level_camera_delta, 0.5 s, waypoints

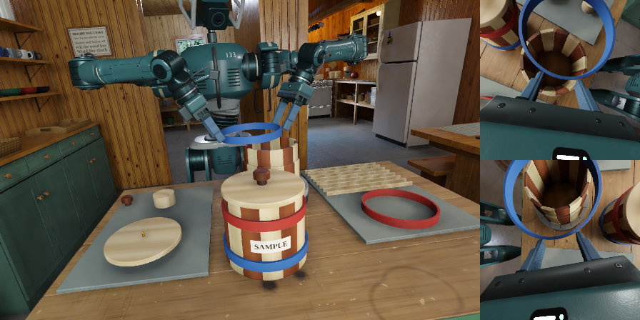R -76 153 688, 46 87 16, 33 0 -95, 60. L 109 150 752, -46 87 -16, -32 0 95, 61. Base. Camera 372, -2 32 95, 100 8 0

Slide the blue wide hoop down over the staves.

R555501513501509498499 L549503494499509501499 B500500500
